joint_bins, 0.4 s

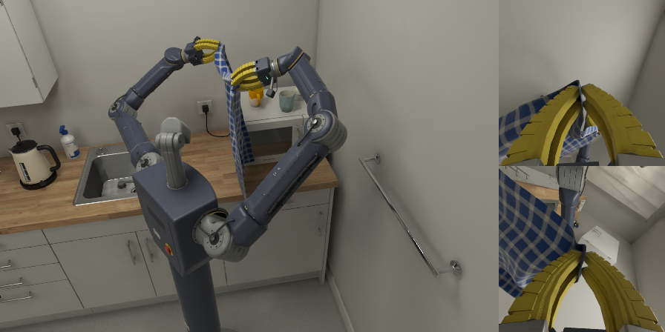R joints 132 13 -99 79 -10 89 143, 371 146 1560, -67 66 -34, -53 -11 84, 0. L joints 123 84 -90 95 -20 47 4, 530 463 1565, 58 -77 27, -38 4 93, 1. Camera -364 -940 2176, 46 64 -61, 79 -61 -5

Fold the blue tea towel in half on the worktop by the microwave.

114 71 128 59 127 179 146 1 176 119 99 85 30 172 207 1
